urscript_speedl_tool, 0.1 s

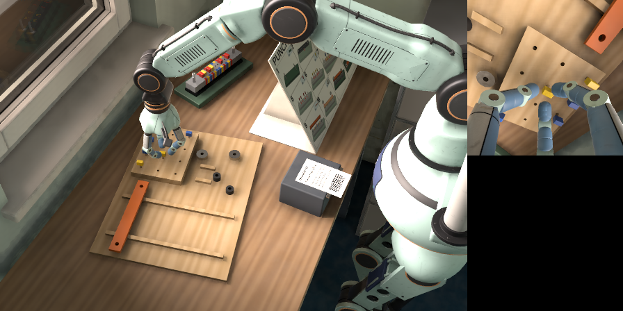R -161 1085 966, 1 100 0, -97 1 22, 20, tips 0 -18 147, 16 9 147, -16 9 147. Base. Camera 1149, 1 75 66, 100 -1 0

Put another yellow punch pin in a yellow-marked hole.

speedl(in_tool([0.001, -0.002, 0.031, 0.00, 0.00, 0.00]), a=5)
rq_move(220)
set_thumb([0.000, 0.000, 0.000])
set_index([0.000, 0.000, 0.000])
set_middle([0.000, 0.000, 0.000])
set_base([0.000, 0.000, 0.00])
